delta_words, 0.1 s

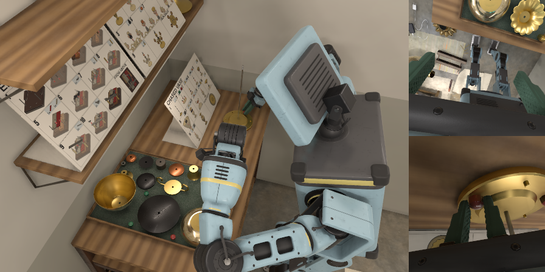R 208 1242 1315, -52 85 -13, 25 0 -97, 20. L 66 864 594, 0 100 0, 26 0 97, 110. Base. Camera 1274, -1 74 67, 100 1 0

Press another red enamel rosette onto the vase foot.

R down 1 close 20 B500500500
